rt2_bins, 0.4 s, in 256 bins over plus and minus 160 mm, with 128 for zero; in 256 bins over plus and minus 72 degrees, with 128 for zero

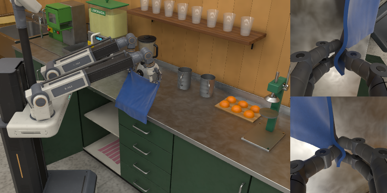R 760 111 1115, 32 22 -92, 66 64 39, 0, tips 0 -6 142, 12 7 145, -12 7 145. L 576 301 1112, -3 4 -100, -72 -70 -1, 0, tips 0 7 146, 12 -4 147, -12 -3 147. Camera 628 -1809 2073, 2 87 -49, 100 -2 1

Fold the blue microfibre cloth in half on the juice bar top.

0 148 150 106 137 119 128 255 128 128 128 128 128 128 128 128 128 150 153 106 128 129 128 255 128 128 128 128 128 128 128 128 128
